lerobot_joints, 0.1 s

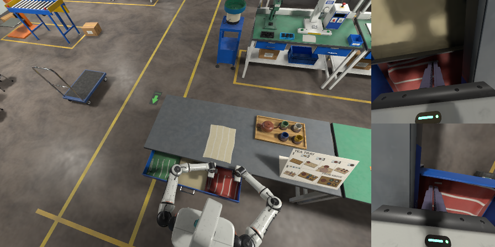R joints 81 36 -104 83 -96 63 -40, 526 -185 697, 8 8 -99, -100 1 -8, 5. L joints 86 9 -113 74 -87 58 -25, 501 -1 697, 5 -12 -99, 100 -1 5, 6. Torso joints 283. Base. Camera 88 20 2284, 48 20 -85, 26 -96 -8
{"right_j1.pos": 80.8, "right_j2.pos": 35.6, "right_j3.pos": -104.3, "right_j4.pos": 83.1, "right_j5.pos": -95.7, "right_j6.pos": 63.3, "right_j7.pos": -40.3, "right_grip.pos": 4, "left_j1.pos": 85.6, "left_j2.pos": 8.9, "left_j3.pos": -113.3, "left_j4.pos": 74.1, "left_j5.pos": -87.1, "left_j6.pos": 58.4, "left_j7.pos": -25.4, "left_grip.pos": 5, "t1.pos": 283.1, "forward.pos": 0.0, "left.pos": 0.0, "turn_left.pos": 0.0}

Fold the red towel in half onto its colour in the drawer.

{"right_j1.pos": 80.5, "right_j2.pos": 35.3, "right_j3.pos": -104.3, "right_j4.pos": 82.6, "right_j5.pos": -95.8, "right_j6.pos": 63.1, "right_j7.pos": -40.4, "right_grip.pos": 6, "left_j1.pos": 85.3, "left_j2.pos": 8.8, "left_j3.pos": -113.4, "left_j4.pos": 73.9, "left_j5.pos": -87.2, "left_j6.pos": 58.2, "left_j7.pos": -25.5, "left_grip.pos": 6, "t1.pos": 283.1, "forward.pos": 0.1, "left.pos": 0.0, "turn_left.pos": 0.0}
